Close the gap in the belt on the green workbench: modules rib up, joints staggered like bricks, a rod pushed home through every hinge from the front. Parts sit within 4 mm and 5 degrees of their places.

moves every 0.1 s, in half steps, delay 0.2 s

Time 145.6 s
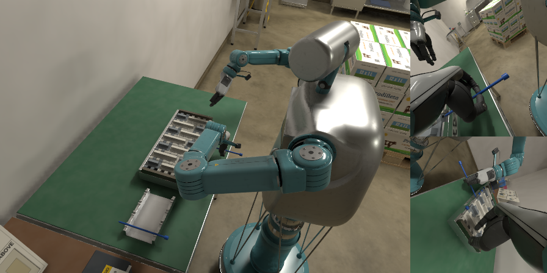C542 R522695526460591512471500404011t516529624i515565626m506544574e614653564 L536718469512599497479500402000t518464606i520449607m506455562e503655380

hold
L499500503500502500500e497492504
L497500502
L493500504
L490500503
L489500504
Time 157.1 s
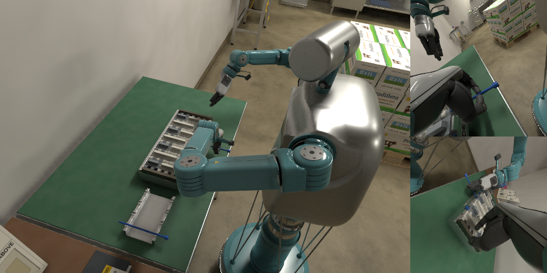C542 R522695526459591512471500404011t516529624i515565626m506544574e614653564 L529718472514599498482501402000t517464606i519448607m507456563e503653381

L490500503e497492504
L489500504
L488500502
L488500502
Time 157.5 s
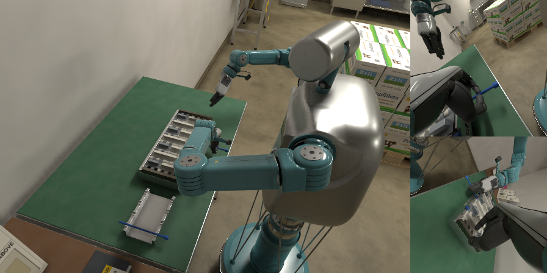C542 R522695526459591512471500404011t516529624i515565626m506544574e614653564 L527718472514599498482501402000t517464606i519448607m507455563e503652381

L488500502
L490500503
L489500504
L489500504
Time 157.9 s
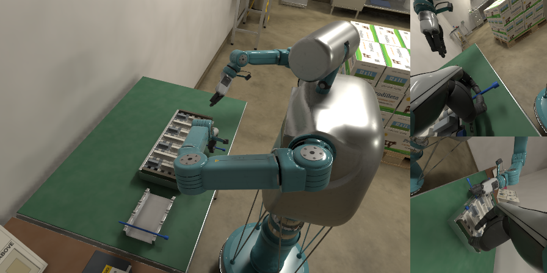C542 R522695526459591512471500404011t516529624i515565626m506544574e614653564 L524717473514599498482501402000t517464606i519448607m507455563e502652382

L489500504
L489500504
L490500503
L494500501
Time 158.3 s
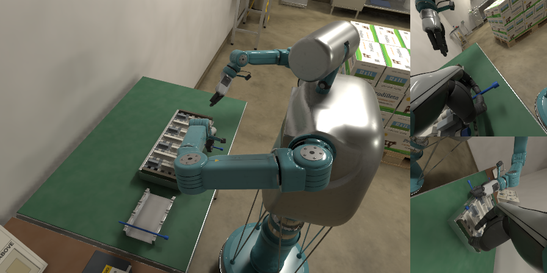C542 R522695526459591512471500404011t516529624i515565626m506544574e614653564 L522718474514599498482501402000t517464606i519448607m507455563e503652382

hold
hold
hold
hold
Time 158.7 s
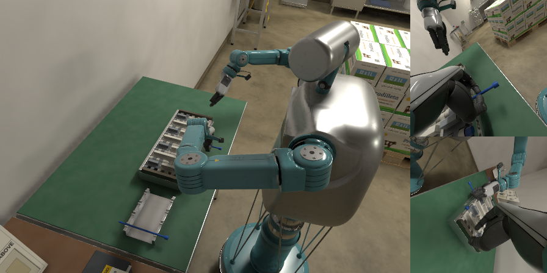C542 R522695526459591512471500404011t516529624i515565626m506544574e614653564 L521718474514599498482501402000t517464606i519448607m507455563e503652383

hold
hold
L499500498
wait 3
L498500501t500498499i500502499
L497500502t500501500i500499500
L496500500
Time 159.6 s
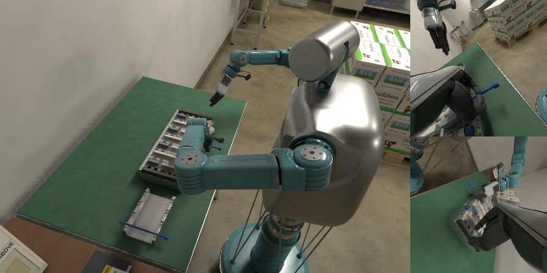C542 R522695526459591512471500404011t516529624i515565626m506544574e614653564 L520718474514599498482501402000t517464606i519448607m507455563e503652382

L499500498t500502500i500498500
L509500495500502504500t500503500i500498499
L521500493501504506500t500504501i499497499
L537500489502508512500t500508501i499489500m500501505
